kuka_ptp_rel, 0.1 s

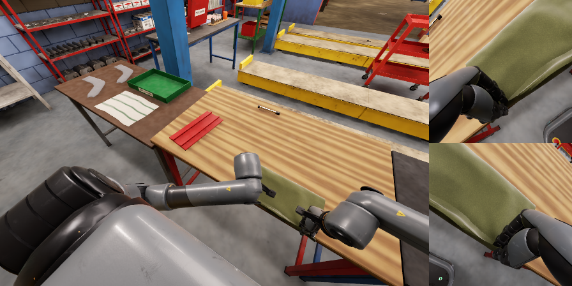R joints 57 73 -82 123 -127 64 -102, 378 -154 25, -34 3 -94, 94 -8 -34, 0, tips 16 39 123, 24 53 125, 6 53 125, -13 52 122. L joints 9 28 -48 125 12 -98 53, 395 66 25, -34 3 -94, -94 8 34, 0, tips 17 -41 124, 24 -56 125, 6 -53 124, -13 -42 59. Torso joints 750. Base. Camera 116 40 621, 55 34 -76, 52 -85 0

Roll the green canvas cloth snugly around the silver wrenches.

R: PTP_REL {A1 0.26, A2 0.39, A3 0.21, A4 0.42, A5 0.44, A6 0.23, A7 -0.10}
R: GRIP(29.7)
R: SET_thumb({thumb_x -0.3, thumb_y -5.7, thumb_z 0.4})
R: SET_index({index_x 0.6, index_y 3.9, index_z -1.0})
R: SET_middle({middle_x 0.0, middle_y 3.3, middle_z -0.2})
R: SET_ring({ring_x -0.4, ring_y 0.9, ring_z -0.6})
L: PTP_REL {A1 0.07, A2 -0.03, A3 0.17, A4 0.52, A5 0.13, A6 -0.60, A7 -0.01}
L: GRIP(29.2)
L: SET_thumb({thumb_x -0.3, thumb_y 5.9, thumb_z 0.2})
L: SET_index({index_x 0.1, index_y -4.1, index_z 0.0})
L: SET_middle({middle_x 0.0, middle_y -4.6, middle_z 0.3})
L: SET_ring({ring_x 0.1, ring_y 1.0, ring_z 2.7})
